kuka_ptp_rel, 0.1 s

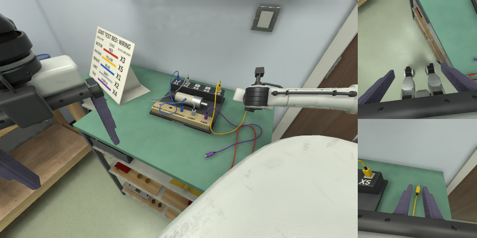R joints 97 105 -119 125 21 -80 103, 343 -643 82, 32 -74 -59, -92 -39 0, 28. L joints 112 12 -85 96 -67 97 -94, 373 -10 244, 0 0 -100, 0 -100 0, 128. Torso joints 357. Base. Head -40 44. Camera 133 -53 490, 55 -47 -69, -65 -76 0

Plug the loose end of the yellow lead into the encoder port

R: PTP_REL {A1 -0.30, A2 -0.40, A3 -0.47, A4 -0.30, A5 -0.50, A6 -0.10, A7 1.17}
L: PTP_REL {A1 0.01, A2 0.03, A3 0.01, A4 0.06, A5 0.01, A6 0.00, A7 0.03}
